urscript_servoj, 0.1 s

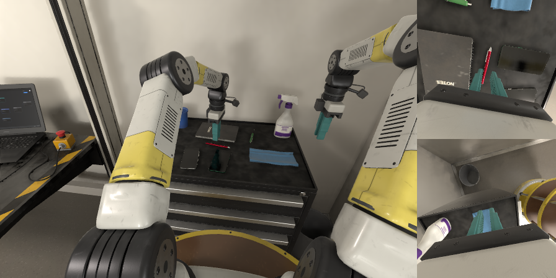R joints 24 35 19 78 -22 68 -90, 660 -311 165, 0 0 -100, -100 0 0, 18. L joints 2 57 18 60 -27 67 -81, 756 93 58, 0 0 -100, -98 18 0, 22. Camera -46 12 572, 83 12 -55, 15 -99 0
servoj([0.4231, 0.6139, 0.3377, 1.3698, -0.3816, 1.1825, -1.5672]) # right
rq_move(212) # right
servoj([0.0407, 0.9989, 0.3170, 1.0540, -0.4628, 1.1742, -1.4211]) # left
rq_move(203) # left

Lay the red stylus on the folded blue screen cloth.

servoj([0.0399, 1.0045, 0.3147, 1.0569, -0.4649, 1.1651, -1.4181]) # left
